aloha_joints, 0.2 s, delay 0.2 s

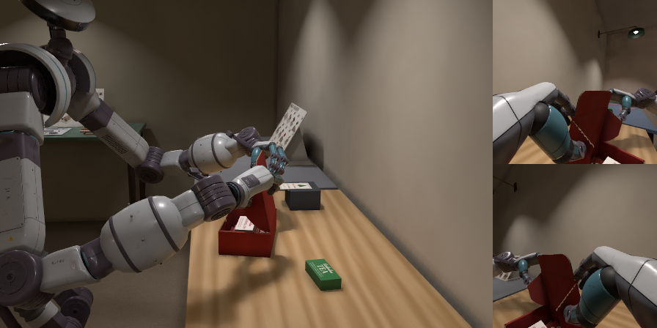R joints 30 35 7 111 93 -52 -10, 675 -257 181, 20 78 -59, 83 18 53, 45, tips 21 26 153, 30 91 155, 6 91 155. L joints 60 25 -32 94 99 -52 -17, 725 -64 182, -20 -78 -60, -64 56 -52, 44, tips 21 -26 153, 30 -90 154, 6 -90 154. Torso joints 456. Base. Camera 499 -1501 566, 11 97 -23, 99 -12 0
[1.056, 0.430, -0.566, 1.641, 1.726, -0.910, -0.288, 0.37, 0.021, -0.026, 0.153, 0.030, -0.090, 0.154, 0.006, -0.090, 0.154, 0.527, 0.619, 0.122, 1.934, 1.623, -0.913, -0.171, 0.38, 0.021, 0.026, 0.153, 0.030, 0.091, 0.155, 0.006, 0.091, 0.155, 0.456, 0.000, 0.000, 0.000]

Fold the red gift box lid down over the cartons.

[0.959, 0.417, -0.506, 1.692, 1.763, -0.874, -0.508, 0.37, 0.022, -0.026, 0.153, 0.030, -0.090, 0.154, 0.006, -0.090, 0.154, 0.456, 0.551, 0.171, 1.968, 1.669, -0.884, -0.414, 0.37, 0.022, 0.027, 0.153, 0.030, 0.089, 0.155, 0.005, 0.091, 0.154, 0.455, 0.000, 0.000, 0.000]
